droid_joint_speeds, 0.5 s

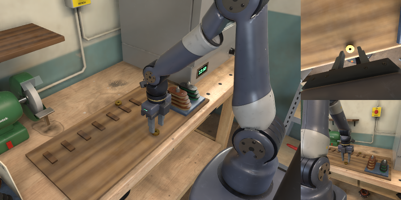R joints -5 23 112 -1 45 5, 393 26 935, 0 -1 -100, 1 -100 1, 42. Torso joints 516. Base. Camera -35 562 1536, 53 -62 -58, -76 -65 0

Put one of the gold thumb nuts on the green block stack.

[-0.01, 0.04, 0.01, 0.00, -0.05, 0.01, 0.62, 0.000, 0.000, 0.000, 0.000]
